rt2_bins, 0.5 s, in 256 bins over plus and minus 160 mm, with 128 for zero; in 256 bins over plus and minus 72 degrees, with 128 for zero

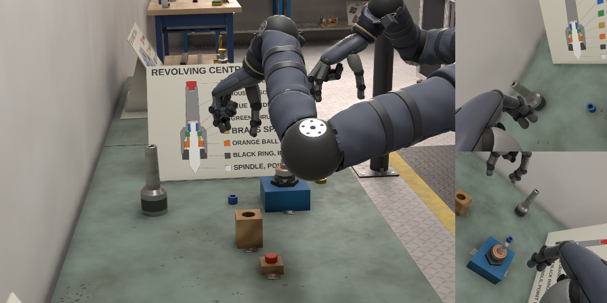R 429 -47 238, 0 0 -100, 85 53 0, 84, tips 15 -4 124, 24 93 126, 6 97 125, -10 40 66, -22 39 60. L 540 220 218, 0 -1 -100, -99 11 0, 53, tips 15 -12 125, 24 -81 126, 6 -81 125, -10 -40 66, -21 -39 60. Base. Camera -118 1423 609, 47 -83 -31, -87 -49 -3

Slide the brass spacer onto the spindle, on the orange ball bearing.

0 151 108 67 128 128 120 99 128 137 128 128 121 128 128 119 128 128 128 128 128 128 128 128 128 128 128 128 128 114 128 128 128 128 128 128 128 128 128 128 128 128 128 128 128 128 128 128
